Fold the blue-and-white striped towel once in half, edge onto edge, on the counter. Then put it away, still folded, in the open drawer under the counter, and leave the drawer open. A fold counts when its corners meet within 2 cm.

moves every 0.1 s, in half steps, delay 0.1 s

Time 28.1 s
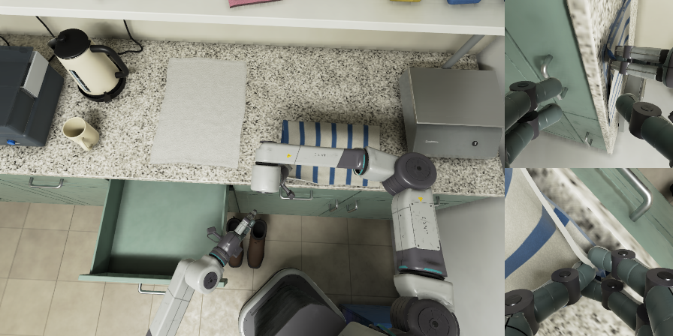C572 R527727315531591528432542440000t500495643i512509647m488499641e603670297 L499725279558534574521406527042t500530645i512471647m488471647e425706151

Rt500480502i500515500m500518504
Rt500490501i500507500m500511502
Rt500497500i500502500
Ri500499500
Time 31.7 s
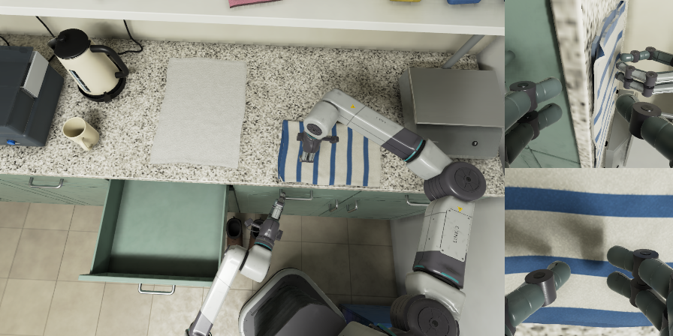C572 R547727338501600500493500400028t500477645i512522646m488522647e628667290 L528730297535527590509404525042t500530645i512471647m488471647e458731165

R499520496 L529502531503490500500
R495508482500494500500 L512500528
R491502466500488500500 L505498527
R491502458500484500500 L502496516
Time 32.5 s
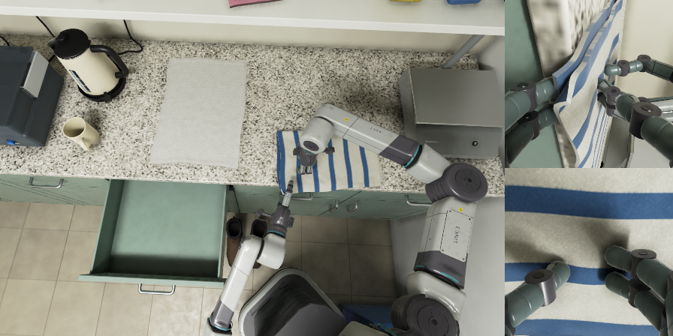C572 R544730327500600501509501400027t500476645i512521646m488520646e630668289 L532731304531526592508403524042t500530645i512471647m488471647e466731170

Rt500501500i500503501
R500500494499498499500m500504501
hold
Ri500503501m500504501
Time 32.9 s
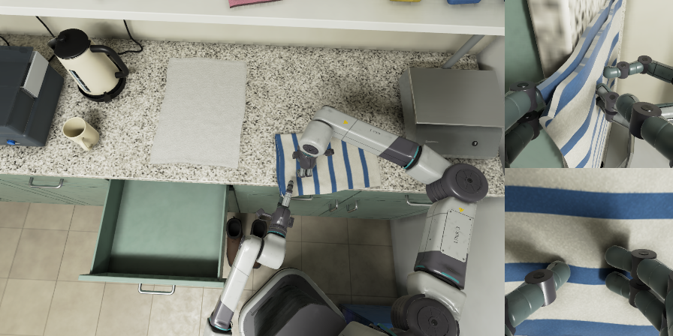C572 R544730326501600500511500401028t500477645i512521646m488522646e630668289 L532731305531526592508403524042t500530645i512471647m488471647e466731170

Ri500503501m500504501
R500498494t500499500i500506501m500506501 Lt500498500i500503500m500503500
R501476496t500493501i500512501m500512501 L500498497t500495500i500505500m500505500
R504452496t500492501i500512501m500512501 L499500496i500505500m500505500
R518440493500488500500t500493500i500507500m500507500 L500502494t500495500i500505500m500505500
R541442489501474501500t500497499i500500499m500500499 L501502493t500495500i500505500m500505500
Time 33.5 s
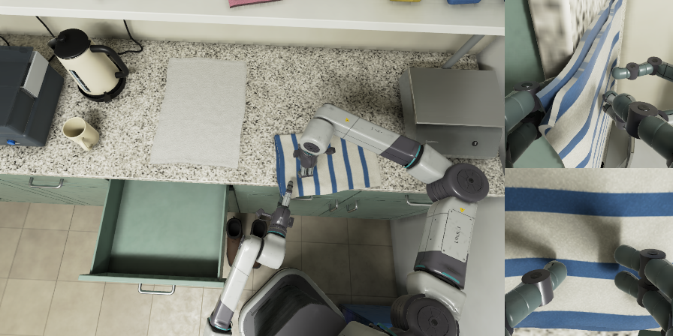C572 R545724326501600500512500401044t500471646i512531647m488532647e632666288 L532732304531526592508403524033t500526645i512475647m488475647e466732170

R569458486501454501500t500500499i500497499m500497499 L501502493t500495500i500505500m500505500
R590476481501438501500 L500502494t500495500i500505500m500505500
R597486480500432503500m500498500 L501502496t500495500i500505500m500505500
R600490480500430503500 L500502494t500495500i500505500m500505500
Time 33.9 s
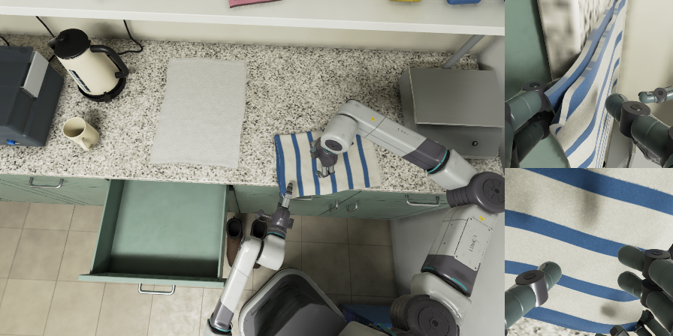C572 R561716323499600501548502413044t500470645i512530647m488530646e648663277 L532733304531526592508403524022t500520645i512481647m488481647e466732169

R599494478501430501500 L500500494t500495500i500505500m500505500
R603498480501428501500e565490424 L499500496t500495500i500505500m500505500
R600502480501428501500 L499502496t500495500i500505500m500505500
R600506480501430501500 L500502494t500495500i500505500m500505500
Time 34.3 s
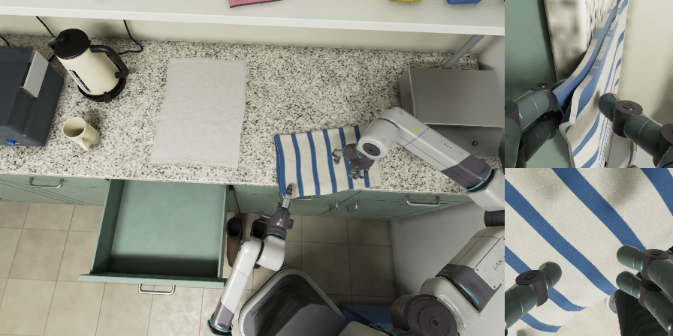C572 R584716319496600501587504450043t500470645i512530647m488529647e663660259 L532734303531526592508403524011t500514645i512486647m488486647e466732168

R600512480500432500500 L500502494t500495500i500505500m500506500
R596510481501434501500e534496427 Lt500495500i500506500m500506500
R573508484501448501500 Lt500495500i500506500m500506500
R551504488501464501500 Lt500494499i500506499m500506499
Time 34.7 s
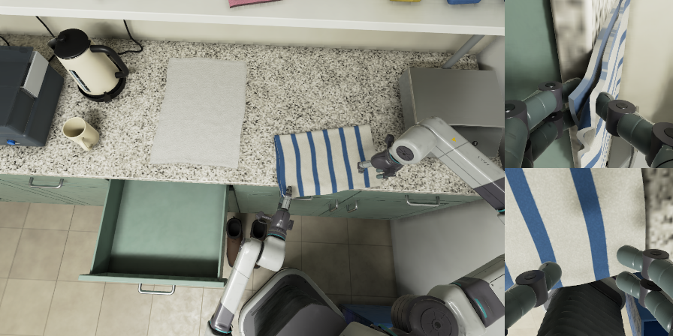C572 R605719315495600500600505498043t500470645i512530647m488529647e671658243 L532734303531526592508403524003t500511646i512491647m488491647e466732168

R525500494500480500500 Lt500498499i500507499m500507499
Li500508499m500508499
R500498497 Lt500494498i500505498m500505498
Lt500483493i500511494m500511494
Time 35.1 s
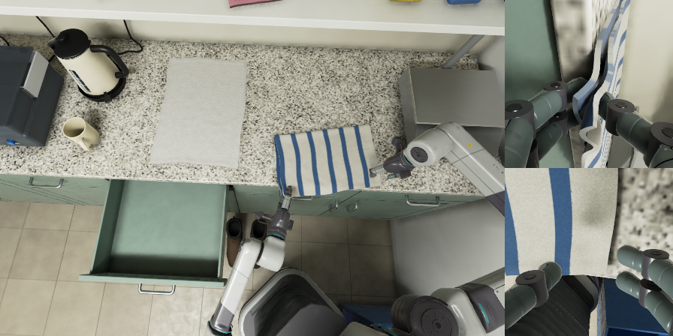C572 R610719314494600500599506511043t500470645i512530647m488529647e671658241 L532734303531526592508403524002t500512647i512493648m488494648e466732168

R500498497t500498500i500502500m500502500 Lt500474487i500517490m500517490
R501514499 Lt500472485i500520489m500520489
R501532501500500503500
R501536504
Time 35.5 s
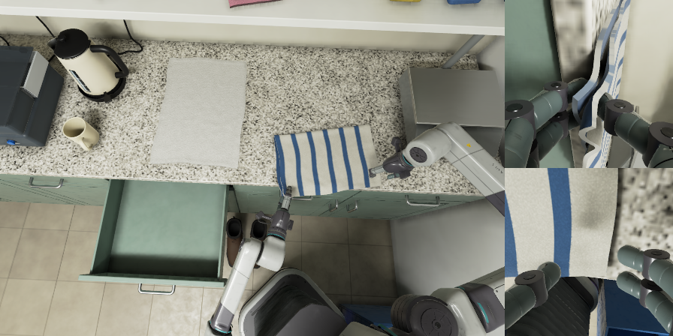C572 R610722314494600499599506510046t500468645i512531647m488531647e671658241 L532734303531526592508403524000t500510646i512493647m488494647e466732168

R501534501500500503500
R501528499e499508504
R501520496
R500510497
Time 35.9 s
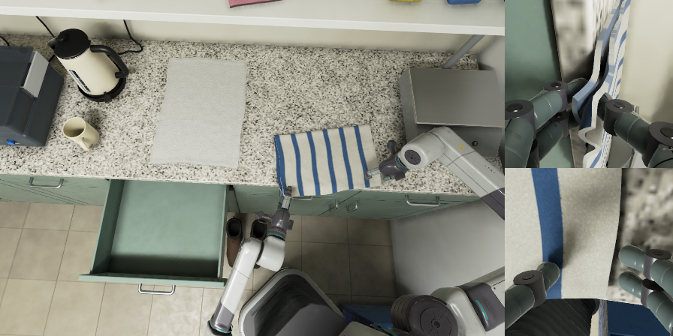C572 R610730315492600499599508511046t500468645i512531647m488531647e671659241 L532734303531526592508403524000t500510646i512493647m488494647e466733168

hold
hold
hold
Rt500499501
Rm500501501
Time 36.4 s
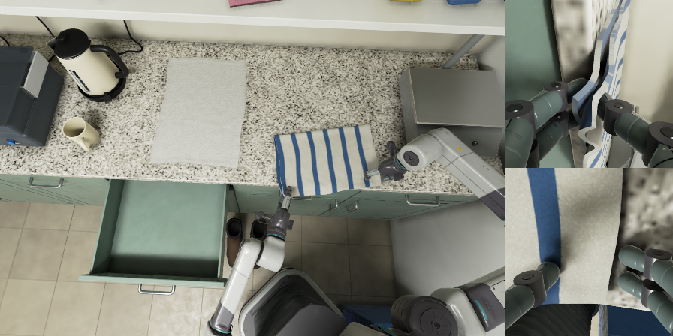C572 R610730315493600499599507510046t500468646i512531646m488531646e671659241 L532734303531526592508403524000t500510646i512493647m488494647e466733168

hold
Rt500502500i500499500m500499500
R499502499t500505500i500496500m500495500
R496502499t500505500
R494502497500500503500t500506499i500496500
R496502496t500506499i500496500m500496500
R496502496500500503500t500505500i500496500m500496500
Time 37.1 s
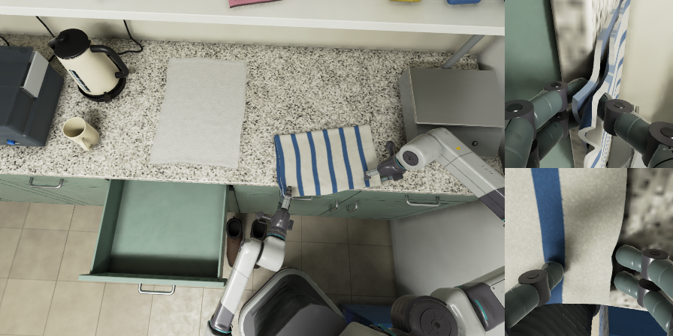C572 R609730315492600499599508510039t500472645i512529646m488527646e671659242 L532734303531526592508403524000t500510646i512493647m488494647e466733168

R493502496500500503500i500496500m500496500
R493502496499500504500t500504500i500496500m500496500
R494502497499500504500t500505500i500496500m500496500
R496502496500500506500t500505500m500496500
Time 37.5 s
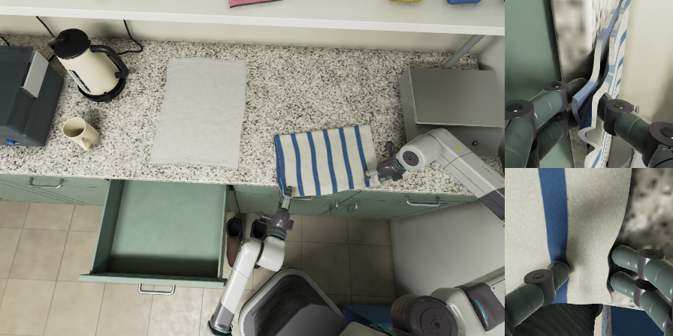C572 R608730315489599499599511510031t500477645i512526646m488524646e671659242 L532734303531526592508403524000t500510646i512493647m488494647e466733168

R494502494500500506500t500505500i500496501m500496501
R493502496500500506500t500505500m500496501
R494502497499500507500t500505500i500496501m500496501
R494502497t500505500i500495500m500495500
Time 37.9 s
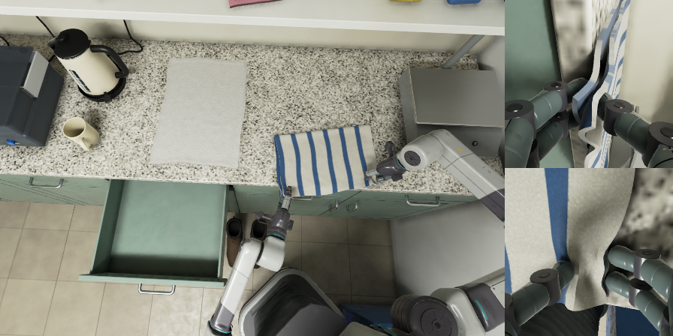C572 R607730315486599499599514510024t500481646i512523646m488521647e671659241 L532734303531526592508403524000t500510646i512493647m488494647e466733168

R493502496t500506500i500495500m500494500
Rt500506500i500495500m500494500
R496502496t500506500i500495500m500495500
Rt500506499i500495500m500494500
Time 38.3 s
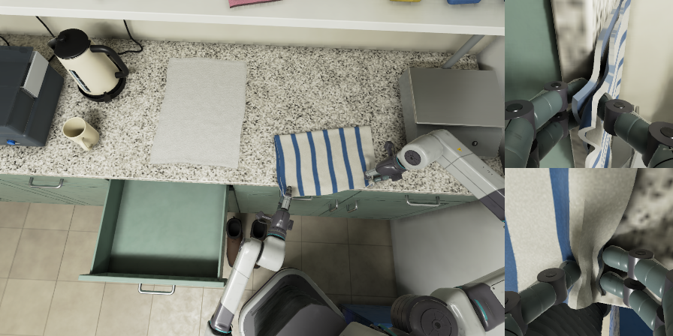C572 R606730315484599499598516510014t500486646i512518647m488515647e671659241 L532734303531526592508403524000t500510646i512493647m488494647e466733168

Rt500502499i500495500m500494500
Rt500501499i500494500m500493499
Rm500493499
Ri500494499m500493499
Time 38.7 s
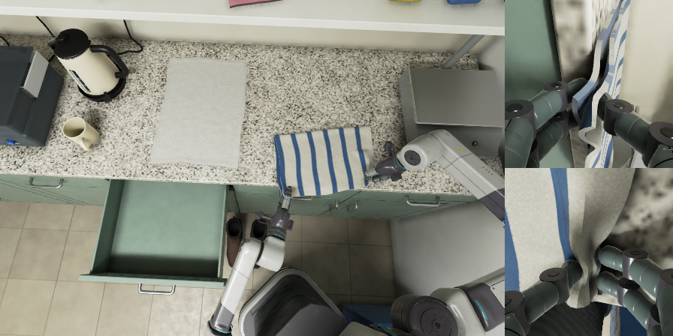C572 R606730315484599499598516510010t500486646i512514647m488511647e671659241 L532734303531526592508403524000t500510646i512493647m488494647e466733168

Ri500493499m500493499
Rm500493499
Rt500502499i500494499m500498499
Ri500494499
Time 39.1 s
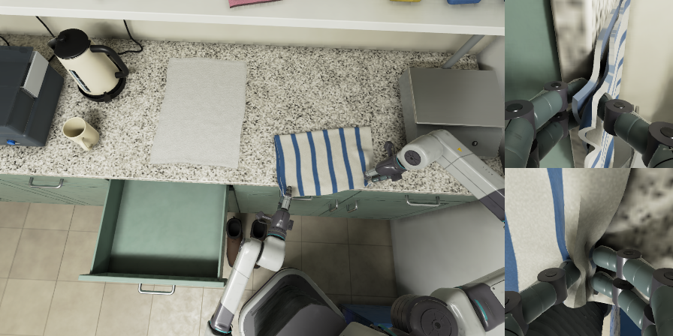C572 R606730315484599499598516510008t500485646i512510647m488509648e671659241 L532734303531526592508403524000t500510646i512493647m488494647e466733168

R499500496i500494499 L499496496
R497488492503500491500t500502499i500494499 L496482496499500504500
R496472487505500486500i500494499 L494464494499502510500
R490456482509500479500i500494499 L490442493500504514500
R488442478511500472500i500494499e495496514 L487432490499504516500e469468526
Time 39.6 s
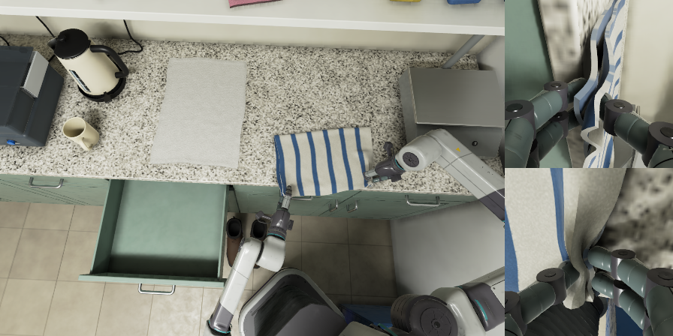C572 R606728314489599501599511511007t500485646i512507647m488509647e671658241 L531731302530527591512404525000t500510646i512493647m488494647e465731169

R484438473511500474500t500505498i500496498m500496498 L480426489499504518500e465462528
R478438474511500480500t500514495i500490495m500490496 L474430486498504520500e462460525
R474442472508502489500t500522489i500484491m500484492 L473436485499504524500e458456523
R471444472507504496500t500525487i500482490m500483491 L470440485498506528500e455450524
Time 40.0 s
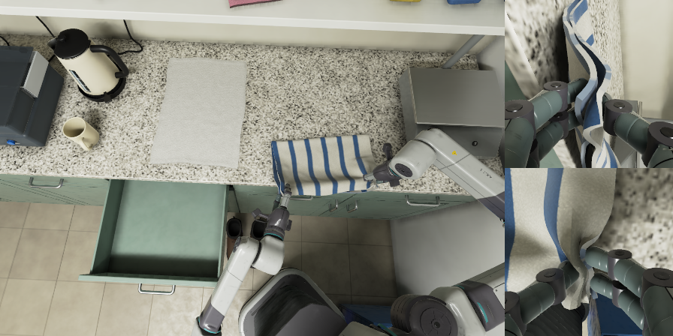C572 R602714308508599510599491510003t500486646i512505647m488506646e670657244 L526715300529533590528407525000t500509646i512493648m488494647e454722175

R468442469508504500500t500523488m500484492 L464440482498508531500
R464440465508504500500 L461436480498508531500
R461440465508504500500 L460438478498508531500
R463442470507504501500 L460440481499508530500
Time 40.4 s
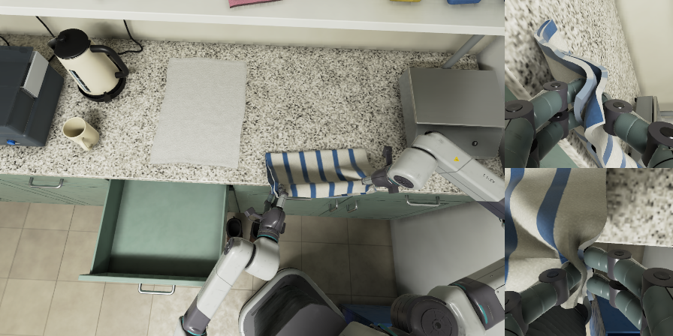C572 R595703303509598515599490507000t500487645i512504646m488505645e670657245 L520704297526540588547415524000t500509646i512493648m488494647e447713178

R471454475506502500500 L469454486498506523500
R481468482 L480466489499504516500
R491482489 L489482492500502508500
R497492494500502500500 L496492496
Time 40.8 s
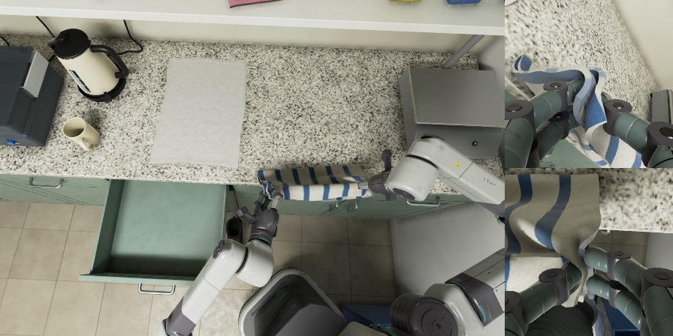C572 R588693298509598520599490505000t500487645i512504646m488505645e667658251 L513694294522545587563426522000t500509646i512493648m488494647e439702180

hold
R503498497500500500500
hold
hold
